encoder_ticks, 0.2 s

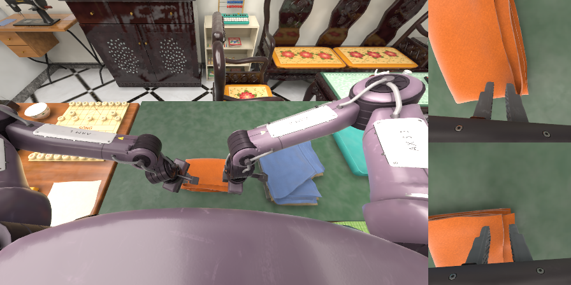R joints 91 22 -117 124 -67 -16 101, 298 -65 814, 3 0 -100, -100 4 -3, 26. L joints 87 52 -120 135 -53 -33 52, 315 129 817, 21 -17 -96, -91 33 -25, 16. Torso joints 715. Base. Head 2 58. Camera 124 4 1412, 53 2 -85, 4 -100 0
3081,2300,714,3460,1287,1867,3201,26,3039,2636,682,3585,1445,1671,2638,16,715,0,0,2048,2072,2702

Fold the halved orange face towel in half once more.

3076,2303,714,3448,1291,1882,3185,26,3035,2648,680,3580,1465,1675,2613,13,715,0,0,2048,2073,2702
